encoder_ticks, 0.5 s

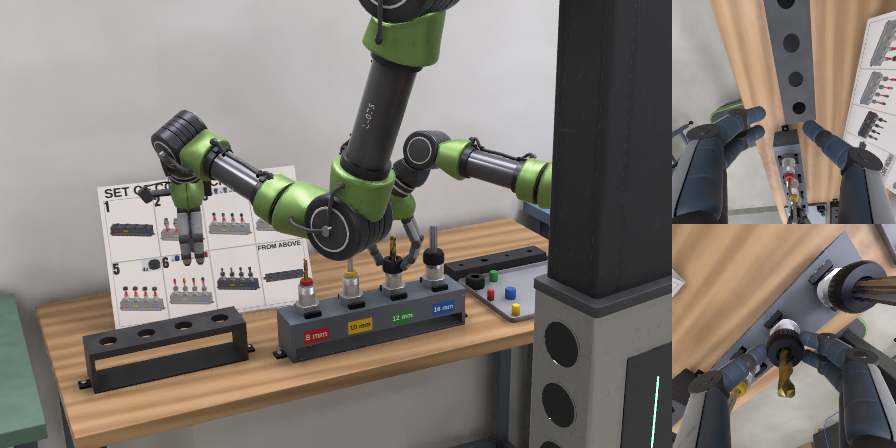R joints -25 1 97 14 -60 159, 484 -11 973, 0 0 -100, -73 -68 0, 34, tips 0 -26 145, 12 25 146, -12 25 146. L joints 23 12 98 28 -81 137, 559 368 1057, -1 0 -100, 92 -39 0, 41, tips 0 29 145, 12 -28 147, -12 -29 147. Torso joints 821. Base. Camera -957 953 1690, 81 -47 -35, -51 -86 -3
1768,2055,3154,2202,1366,3860,34,0,-26,145,12,25,146,-12,25,146,2309,2180,3161,2365,1131,3605,41,0,29,145,12,-28,147,-12,-29,147,821,0,0,2048

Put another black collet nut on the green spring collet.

1766,2054,3157,2198,1369,3865,39,0,-29,145,12,28,146,-12,29,147,2309,2180,3161,2365,1131,3605,41,0,29,145,12,-29,147,-12,-30,146,821,0,0,2048
